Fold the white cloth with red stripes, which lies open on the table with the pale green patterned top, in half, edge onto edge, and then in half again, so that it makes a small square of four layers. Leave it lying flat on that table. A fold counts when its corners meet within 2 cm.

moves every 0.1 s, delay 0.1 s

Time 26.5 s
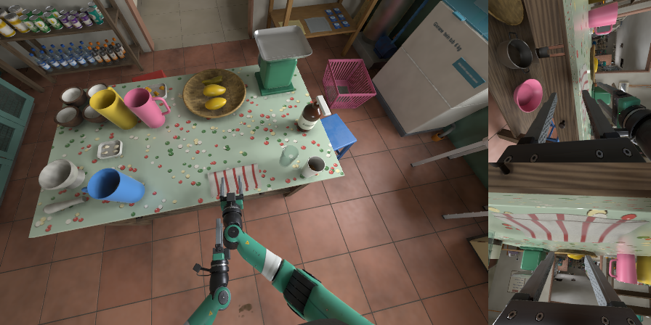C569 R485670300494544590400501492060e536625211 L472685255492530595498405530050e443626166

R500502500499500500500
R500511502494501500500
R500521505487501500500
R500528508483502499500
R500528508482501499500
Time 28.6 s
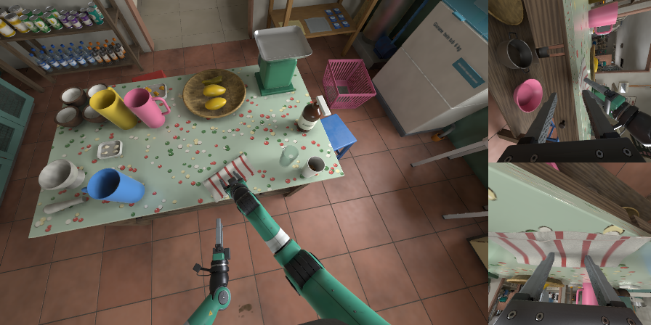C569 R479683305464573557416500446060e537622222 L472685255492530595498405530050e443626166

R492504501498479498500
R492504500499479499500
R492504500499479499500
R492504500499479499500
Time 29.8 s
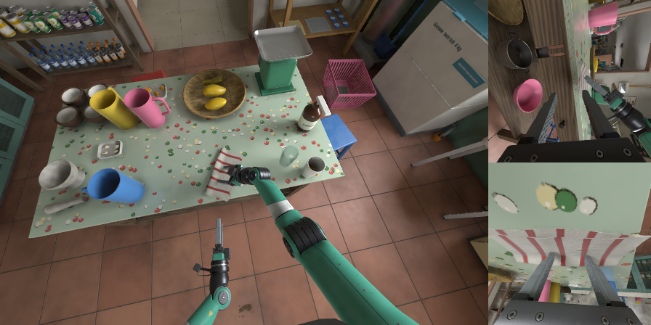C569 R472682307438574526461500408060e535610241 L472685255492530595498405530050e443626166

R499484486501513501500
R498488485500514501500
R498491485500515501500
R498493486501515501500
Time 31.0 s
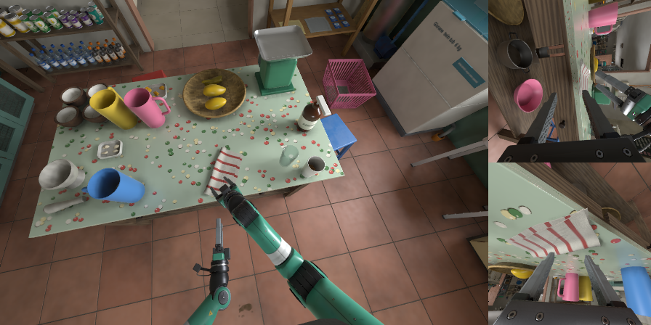C569 R471672294456571555422500437060e539624215 L472685255492530595498405530050e443626166

hold
R499510503498502499500
R499520505497504498500
R498526507496505497500
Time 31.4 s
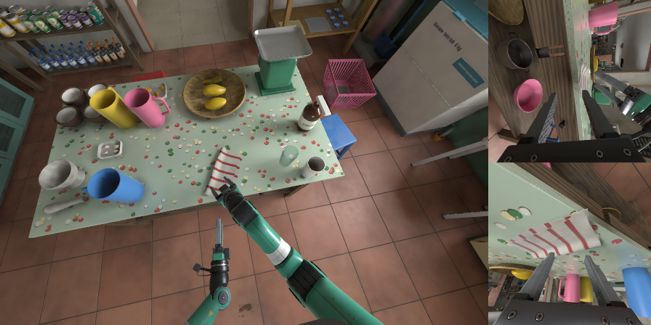C569 R471674295457572555421500438060e538624216 L472685255492530595498405530050e443626166

R498525506496505497500
R499520504
R500516502
R501511500
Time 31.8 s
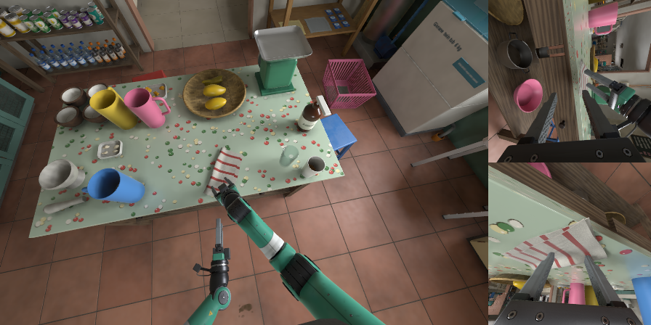C569 R470682297462575554418500442060e534622220 L472685255492530595498405530050e443626166

R500506500500499500500
R500503497500496500500
R500504494500491500500
R499504490500486500500
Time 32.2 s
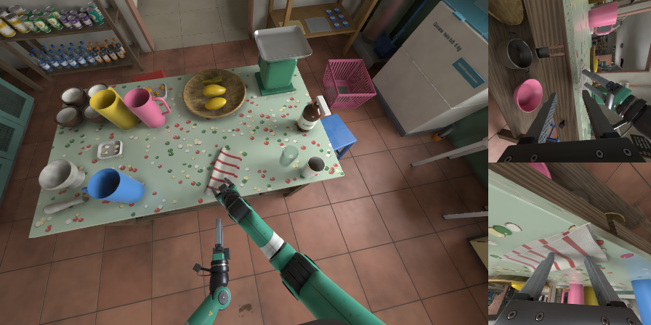C569 R470683297460575553420500440060e534622220 L472685255492530595498405530050e444626166

R499504487500482500500
R499504485501479501500
R499504484501478501500
R499504484501478502500
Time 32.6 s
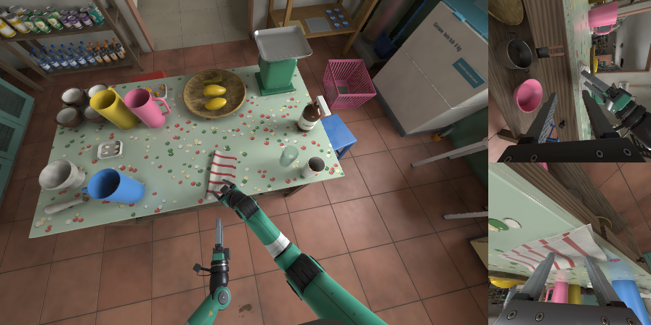C568 R469683293449573545434500425060e537623219 L472685255492530595498405530050e444626166

R499504484501479502500
R499504486501481503500
R500502488502485503500
R501496491501493503500
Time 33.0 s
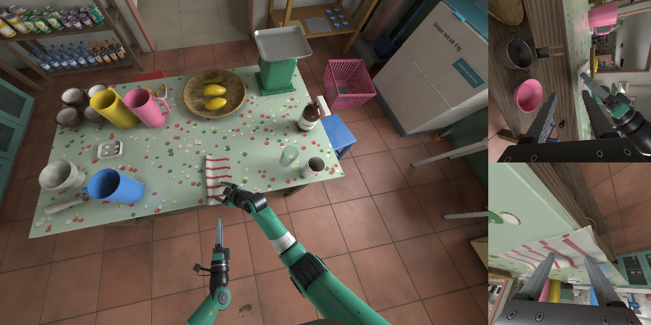C568 R468683289437570533454500411060e540623220 L472685255492530595498405530050e443626166

R503488494501500503500
R510481499502505504500
R519478504502508504500
R528479506502510504500
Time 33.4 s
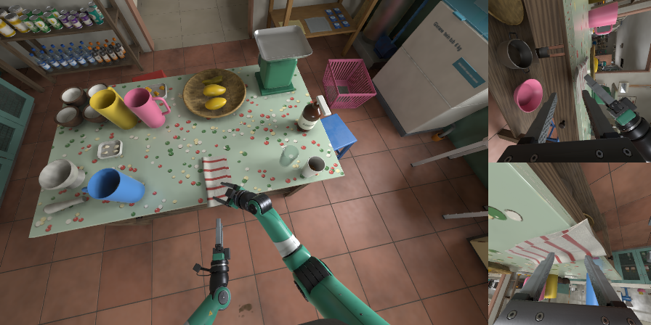C569 R470679288434567534454500411060e543625217 L472685255492530595498405530050e443626166

R534481507502511504500
R538483508503513504500
R540484508503514504500
R541484508503514504500
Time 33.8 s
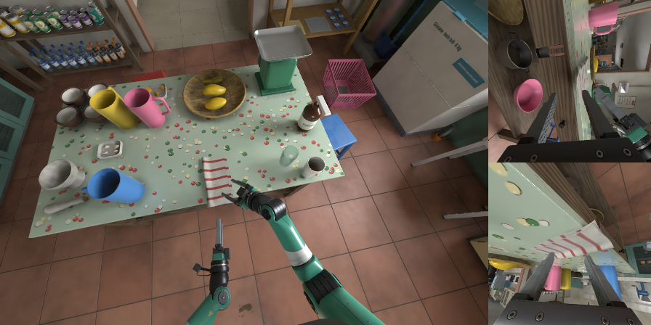C569 R484671290437562547440500420060e551628207 L472685255492530595498405530050e443626166

R541483509503515504500
R543482509503515503500
R544482509504516503500
R545482509504516503500
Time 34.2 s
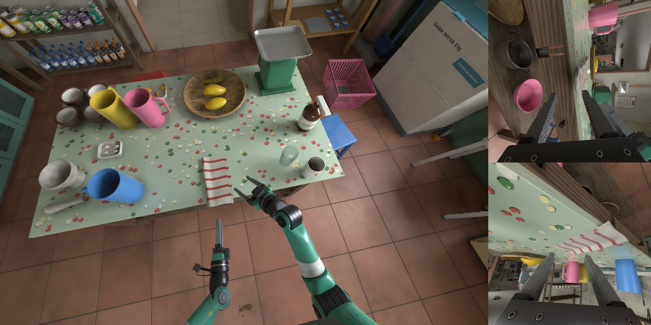C569 R498666293444558558428500431060e554629201 L472685255492530595498405530050e443626166

R543483509504515503500
R530488507503511502500
R515494504
hold
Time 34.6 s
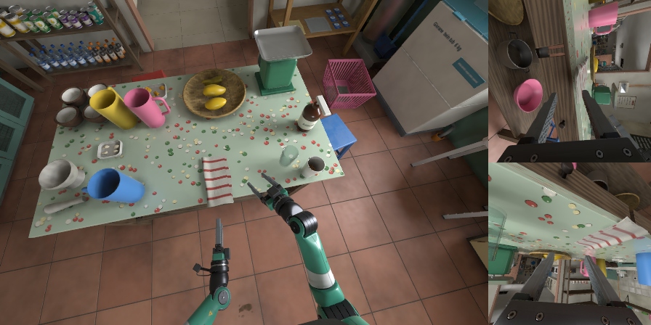C569 R511660295452554569418500443060e557629194 L472685255492530595498405530050e443626166

hold
R500500500
L500501502
L500502513501498500500
L501503526502497500500
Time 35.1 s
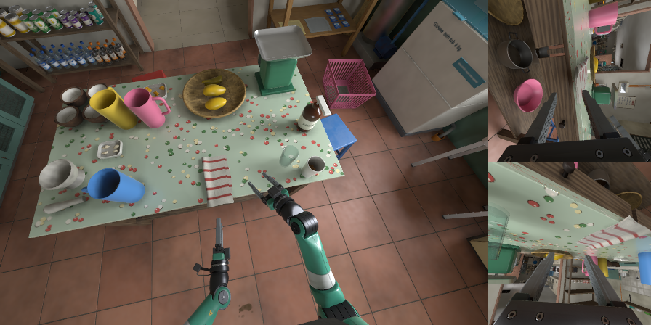C569 R511660296453554570417500444060e557629194 L472685256492530595498405530050e444626166

L502504534502496500500
L502504536501497500500
L500503533501498500500
L499502531501498500500
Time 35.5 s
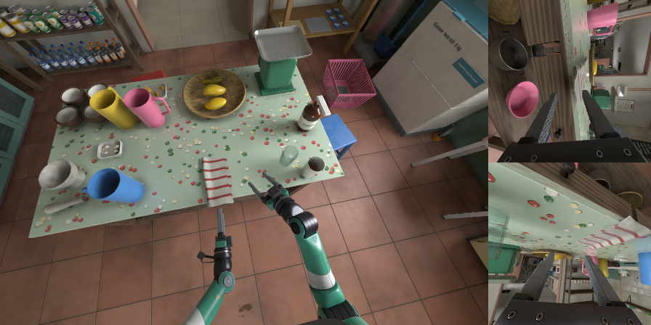C569 R511660296453554570417500444060e557629194 L472687267488528595496404528050e452628171

L498501528
L497500524500499500475
L498496514
L499493504
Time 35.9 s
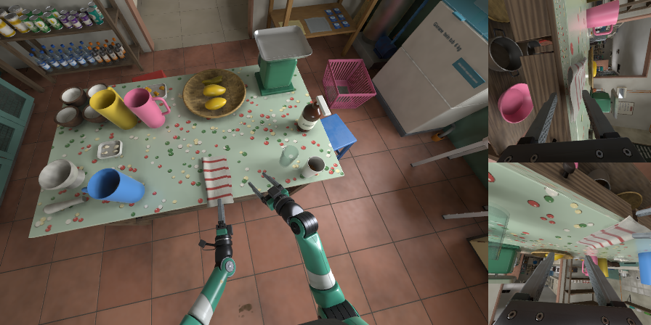C569 R511660296453554570417500444060e557629194 L472687277486527595496404527046e458629178

L501493498
hold
hold
L500500500500500500475
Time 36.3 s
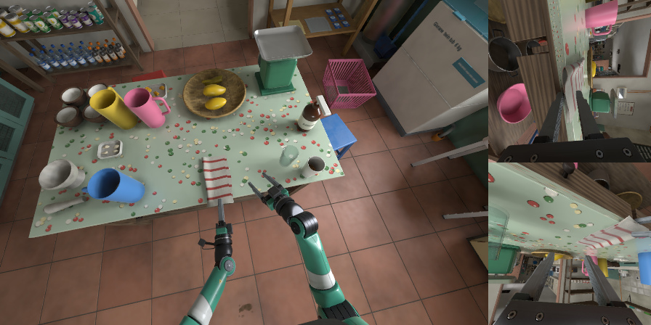C569 R511660296453554570417500444060e557629194 L472685277486528595496404527025e457629177

hold
hold
hold
hold
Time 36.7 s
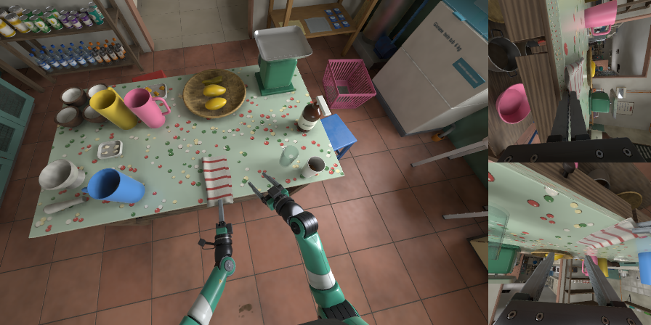C569 R511660296453554570417500444060e557629194 L472684277486527595496404527003e457629177

hold
L500489497500500500500
L501475493
L501460489501500500500
L502452487
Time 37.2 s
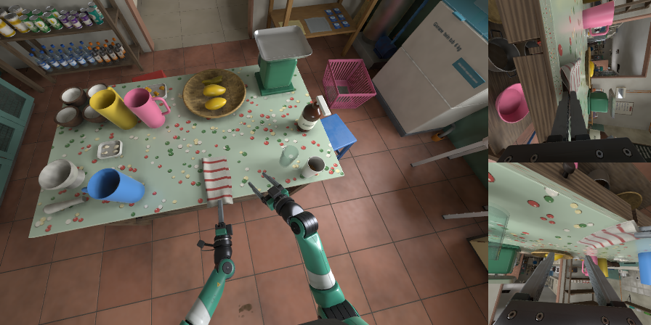C569 R511660296452554570417500444060e557629194 L472679276486528595496404527003e456629175

L502448485503501500500
L502446483503502501500
L501445481504503501500
L501444480503503501500
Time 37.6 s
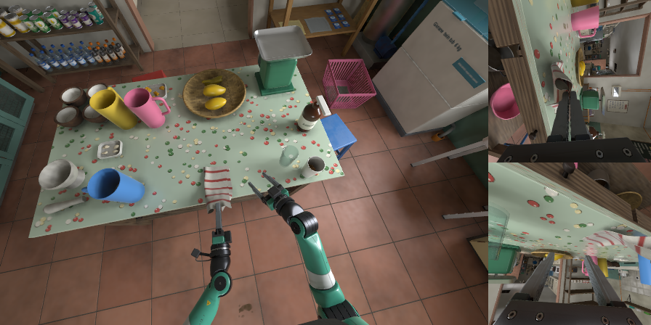C569 R511660296452554570417500444060e557629194 L473661270488526596497403525003e448627165

L501444480504504500500
L502444480503505500500
L501445480502506500500
L501450482501506500500
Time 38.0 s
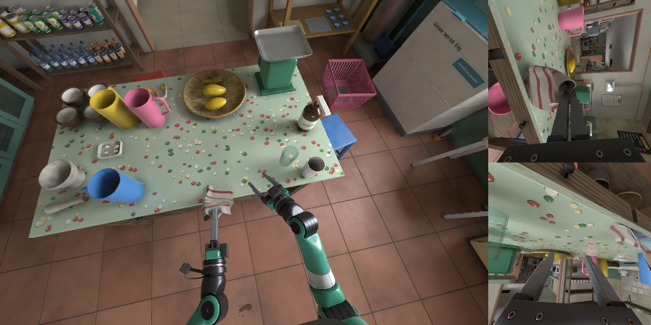C569 R511660296452554570417500444060e557629194 L473639262494523597498403523003e438622155

L499478492499502500500
L498511504496498500500
L497537514493494500500
L497547518490494499500
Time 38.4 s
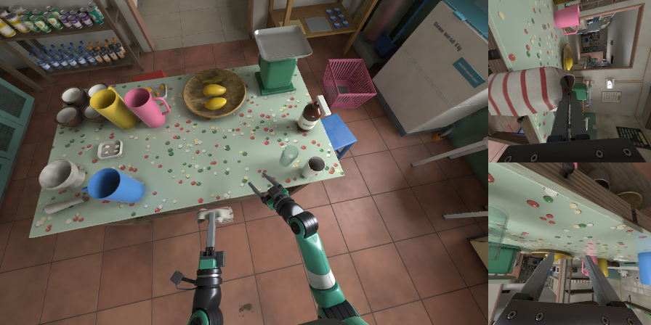C569 R511660296453554570417500444060e557629194 L473636261495525597498403525003e436621154

L495549521488494499500
L495546526487495499500
L494539533486496498500
L493531539486497498500
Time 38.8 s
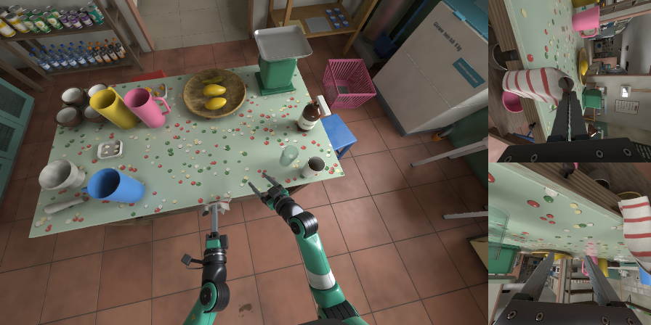C569 R511660296453554570417500444060e557629194 L471653269488538592495408538003e445625160

L491525543486498498500
L491522544486499498500
L491521545487500498500
L491519544488500498500
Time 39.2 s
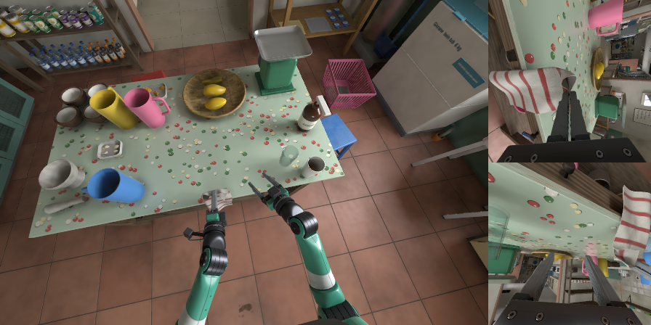C569 R511660296453554570417500444060e557629194 L468662284487553584492416553003e456629173

L491516545489501498500
L491513545490501498500
L491510545491501499500
L491508544492500499500
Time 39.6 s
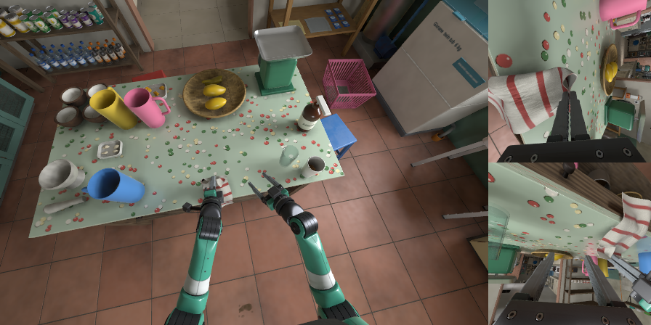C569 R511660296453554570417500444060e557629194 L465668301490564576491423564003e461628191

L492506542492500499500
L492505542491500498500
L492505540489500498500
L493505538488500498500
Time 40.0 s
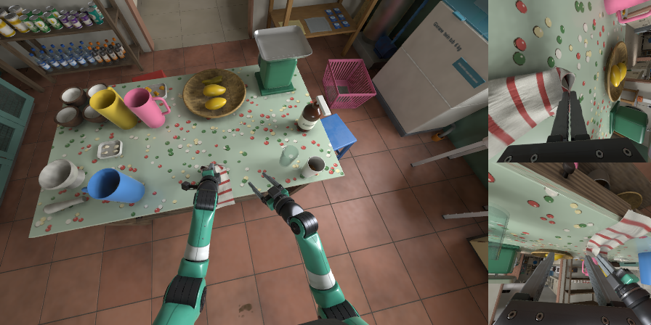C569 R511660296453554570417500444060e557629194 L463671316491572569490430571003e462621211

L494504532489500499500
L495504526491500499500
L495504522492500499500
L496503515494500499500
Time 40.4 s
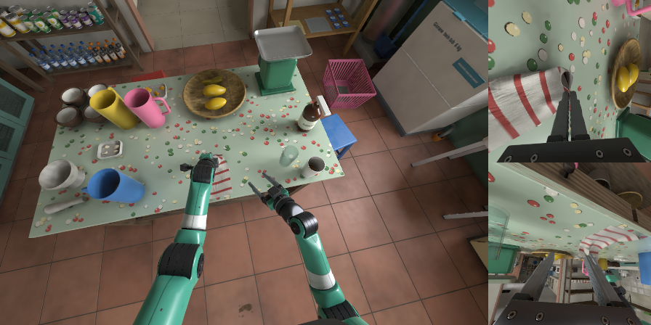C569 R511660296453554570417500444060e557629194 L460673329492581559489441580003e462604234

hold
hold
L501501498499500500500
hold
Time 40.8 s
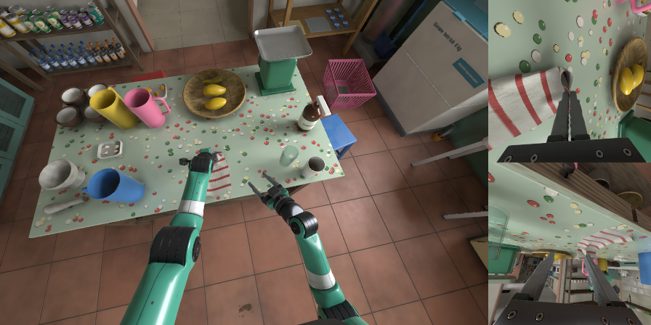C569 R511660296453554570417500444060e557629194 L460673330492582556489443582003e462597240

hold
hold
L500501499
L501500494503500501500
L503500488507499501500
